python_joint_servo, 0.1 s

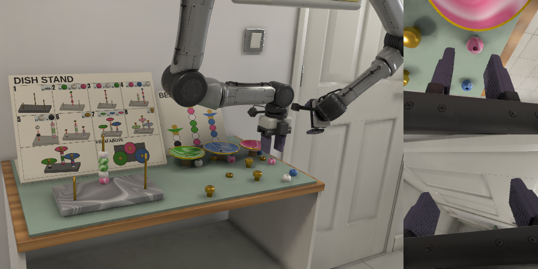R joints 1 55 -81 106 -52 -79 38, 249 -344 925, 83 -30 -47, 44 -16 88, 94. L joints 10 9 -90 97 9 -88 91, 108 -61 887, 0 0 -100, 1 -100 0, 41. Torso joints 775. Base. Camera -898 745 1304, 84 -46 -29, -46 -88 5
right.servo_j([0.023, 0.955, -1.416, 1.841, -0.914, -1.373, 0.655])
right.gripper.move(0.094)
left.servo_j([0.167, 0.160, -1.577, 1.693, 0.165, -1.537, 1.582])
left.gripper.move(0.041)
torso.move(0.775)
base.move(0.000, 0.000, 0.000)

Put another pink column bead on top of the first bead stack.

left.servo_j([0.165, 0.147, -1.576, 1.675, 0.163, -1.529, 1.580])
